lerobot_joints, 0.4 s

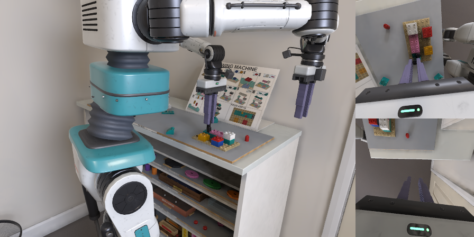R joints 95 33 -102 68 -82 83 -65, 576 -242 154, -1 0 -100, 99 17 0, 26. L joints 85 16 -102 103 -98 78 12, 381 15 75, 0 -1 -100, -97 -24 0, 14. Torso joints 403. Base. Camera -243 -771 395, 50 81 -30, 86 -51 5
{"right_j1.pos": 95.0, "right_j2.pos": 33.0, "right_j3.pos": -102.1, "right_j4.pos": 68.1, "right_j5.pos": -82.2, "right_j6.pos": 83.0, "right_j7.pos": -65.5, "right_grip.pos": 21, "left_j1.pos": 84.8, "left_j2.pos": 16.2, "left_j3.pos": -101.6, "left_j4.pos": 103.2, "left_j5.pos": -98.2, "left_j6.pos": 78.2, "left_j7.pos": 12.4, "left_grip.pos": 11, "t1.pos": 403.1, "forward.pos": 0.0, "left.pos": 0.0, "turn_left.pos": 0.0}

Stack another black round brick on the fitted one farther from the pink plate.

{"right_j1.pos": 94.9, "right_j2.pos": 32.9, "right_j3.pos": -102.1, "right_j4.pos": 67.8, "right_j5.pos": -82.2, "right_j6.pos": 83.1, "right_j7.pos": -65.7, "right_grip.pos": 21, "left_j1.pos": 84.3, "left_j2.pos": 16.1, "left_j3.pos": -101.9, "left_j4.pos": 102.7, "left_j5.pos": -98.6, "left_j6.pos": 77.8, "left_j7.pos": 12.1, "left_grip.pos": 0, "t1.pos": 402.7, "forward.pos": 0.0, "left.pos": 0.0, "turn_left.pos": 0.0}
